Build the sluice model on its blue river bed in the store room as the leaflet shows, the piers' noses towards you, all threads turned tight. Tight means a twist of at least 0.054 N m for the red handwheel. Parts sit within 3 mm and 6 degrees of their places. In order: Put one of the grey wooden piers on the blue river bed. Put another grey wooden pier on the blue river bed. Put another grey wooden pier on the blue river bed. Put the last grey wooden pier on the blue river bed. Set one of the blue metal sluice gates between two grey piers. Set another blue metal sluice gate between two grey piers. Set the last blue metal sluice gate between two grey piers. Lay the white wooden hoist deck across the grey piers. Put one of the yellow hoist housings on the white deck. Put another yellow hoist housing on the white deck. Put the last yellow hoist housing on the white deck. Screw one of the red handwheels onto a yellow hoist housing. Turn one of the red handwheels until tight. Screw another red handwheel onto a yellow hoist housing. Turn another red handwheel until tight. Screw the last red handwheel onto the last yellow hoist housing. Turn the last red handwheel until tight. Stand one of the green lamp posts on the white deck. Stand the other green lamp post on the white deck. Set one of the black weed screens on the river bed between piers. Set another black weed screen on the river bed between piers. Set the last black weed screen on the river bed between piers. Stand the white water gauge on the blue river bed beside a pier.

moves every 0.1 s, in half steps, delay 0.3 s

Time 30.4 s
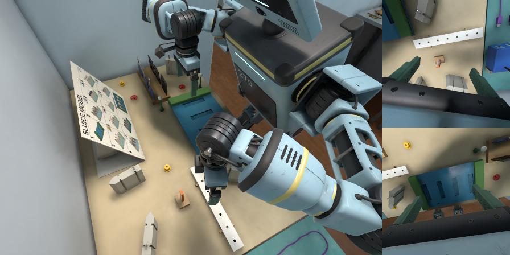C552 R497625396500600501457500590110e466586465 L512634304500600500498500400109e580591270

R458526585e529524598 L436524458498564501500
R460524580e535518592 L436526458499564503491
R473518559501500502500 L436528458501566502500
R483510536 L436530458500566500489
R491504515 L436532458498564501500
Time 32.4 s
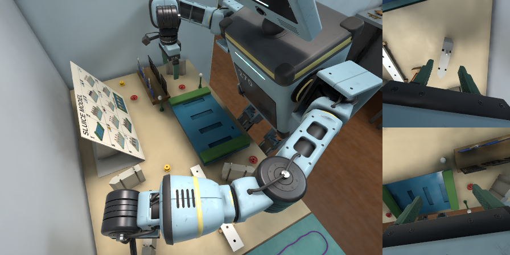C552 R481635430500600500457500590110e475597505 L469656275500600500400500499056e545602289

L498544501
L500528500
L502512499
hold
hold
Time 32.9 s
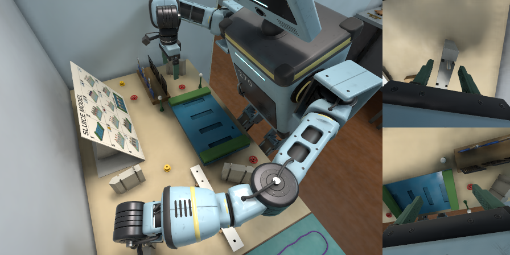C552 R481635430500600500457500590110e475597505 L469672276501600501400501500056e544610290

L500500500500500500460
L500500500500500500460
L500500500500500500460
L500500500500500500463
hold
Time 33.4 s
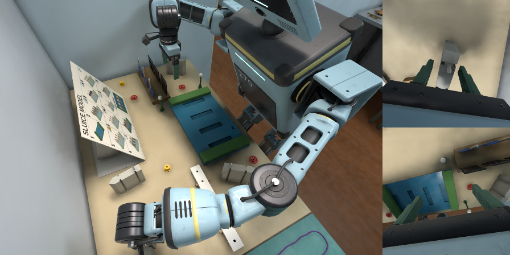C552 R481635430500600500457500590110e475597505 L469674276500600501400500500052e545611290

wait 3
L500486500
L500468500
L499442503
L501426508500502500500
L506436524500506500500
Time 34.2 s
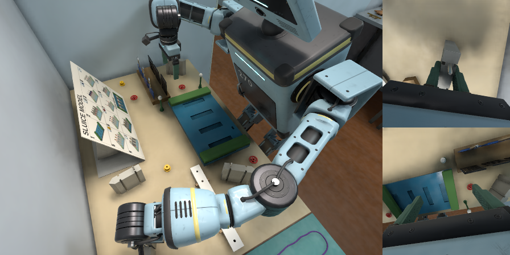C552 R481635430500600500457500590110e475597505 L469673276501600501400501500026e545610289

L511456541500512500500e517474484
L517480565500518500500e521484482
L522494586500524500500e519494483
L527500599502528499500e516500487
L531502602501530497500e509502492
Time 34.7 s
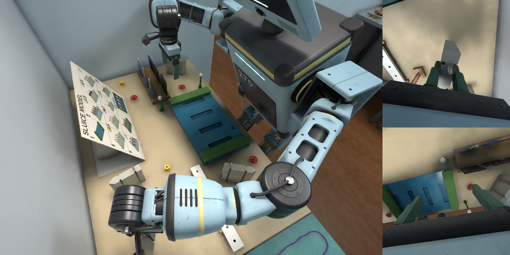C552 R481635430500600500457500590110e475597505 L470658281500600500400500504026e548603287

L534500601502530499500e507500495
L539502601502530499500e506502498
L544500597500530500500e502500499
L550504596501530497500e498502501
L553502593501530497500e496502502
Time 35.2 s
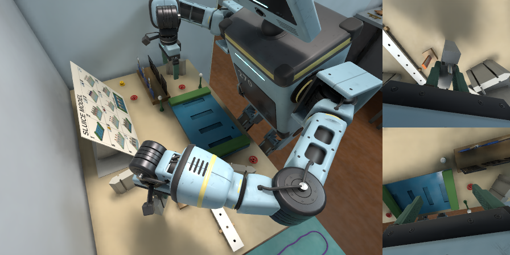C552 R481635430500600500457500590110e475597505 L478658307500600500405500530026e552602283

L557498591502532499500e493500505
L561500587502532499500e493500505
L567500585502530499500e489500509
L571502580500530500500e487502510
L573502578500530500500e485502511
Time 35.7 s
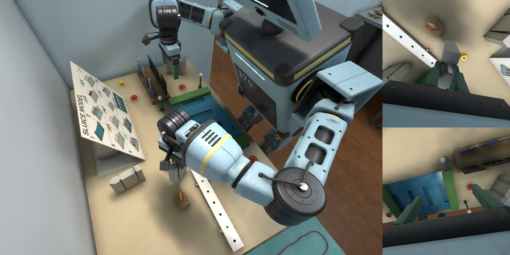C552 R481635430500600500457500590110e475597505 L492658333501600500418501557026e552602283

L577502573501530497500e482500514
L580502570501530497500
L578500565500528500500
L575502559500526500500
L558514545501520497500
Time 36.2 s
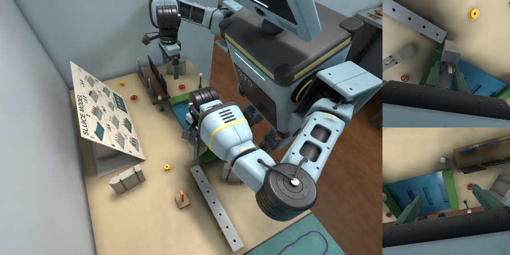C552 R481635430500600500457500590110e475597505 L513658355501600500437500578026e548603286

L539526531501514497500
L520532515
L507530506500502500500
L503518501500502500500
hold
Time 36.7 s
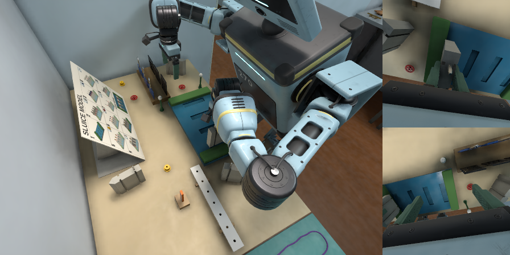C552 R481635430500600500457500590110e475597505 L530661369501600500456500590026e542605292

hold
L502504504502500499500
L502508506
L502510506503500501500
L502510504
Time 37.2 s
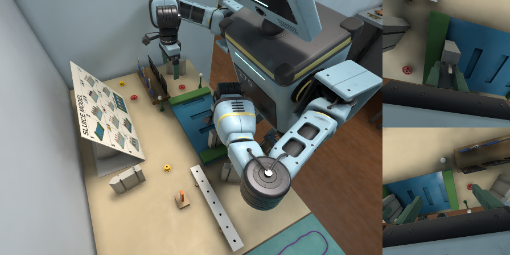C552 R481635430500600500457500590110e475597505 L531666370501600500457500590026e541608293

hold
hold
hold
L500506500
L500512500
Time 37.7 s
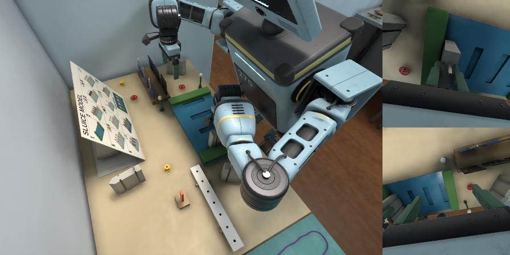C552 R481635430500600500457500590110e475597505 L532668370501600502457499590026e541610293

L500514500
L500512500
L500508500
Le500496500
hold
hold
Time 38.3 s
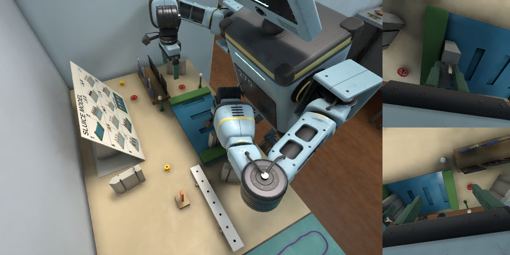C552 R481635430500600500457500590110e475597505 L532670371500600502457499590026e542612293

L500502500
L500500500500500500514
hold
hold
hold
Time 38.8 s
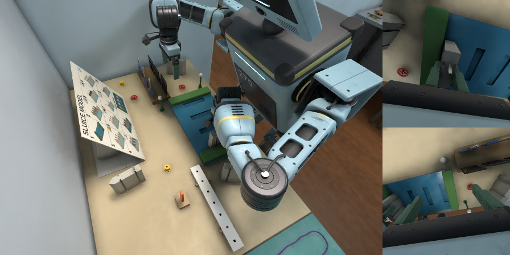C552 R481635430500600500457500590110e475597505 L532670371500600502457499590026e541611293

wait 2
L500490500
L500478500
L500460500
L500446500
L500438500
